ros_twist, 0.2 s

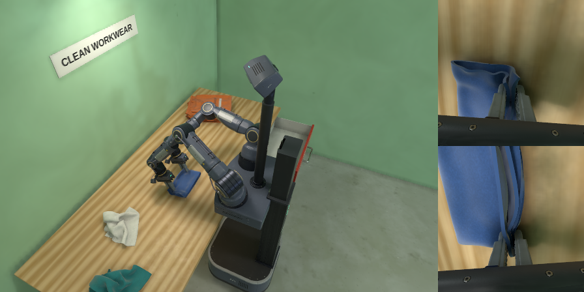R 462 -26 819, -41 1 -91, 91 1 -41, 10. L 462 140 819, -40 -1 -91, 91 0 -40, 13. Base. Camera -270 1014 2184, 31 -66 -68, -91 -42 -1

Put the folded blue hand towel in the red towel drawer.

right_twist: {linear: {x: 0.000, y: 0.000, z: 0.000}, angular: {x: 0.00, y: 0.00, z: 0.00}}
right_gripper: {position: 0.005}
left_twist: {linear: {x: 0.000, y: 0.000, z: 0.000}, angular: {x: 0.00, y: 0.00, z: 0.00}}
left_gripper: {position: 0.007}
cmd_vel: {linear: {x: 0.000, y: 0.000}, angular: {z: 0.00}}
